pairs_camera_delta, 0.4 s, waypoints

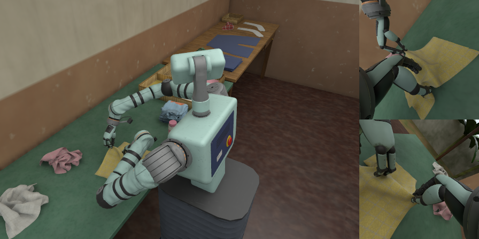R -357 137 1352, -2 80 60, -48 52 -71, 0, tips 14 33 106, 18 43 106, 4 43 106. L -240 197 1319, -2 80 60, 86 32 -40, 49, tips 13 -9 105, 18 -70 105, 4 -70 105. Base. Camera 1016, 2 -80 -60

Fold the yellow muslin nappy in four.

R: thumb thumb_x=+3 thumb_y=+33 thumb_z=-17 index index_x=-3 index_y=-22 index_z=-11 middle middle_x=+0 middle_y=-12 middle_z=-7 | L: position x=+0 y=-17 z=-12 rotation rx=+0.2 ry=+4.7 rz=+3.0 grip=-1 thumb thumb_x=+0 thumb_y=+0 thumb_z=+0 index index_x=+0 index_y=+0 index_z=+0 middle middle_x=+0 middle_y=+0 middle_z=+0 | base forward=+0 left=+0 turn_left=+0.0
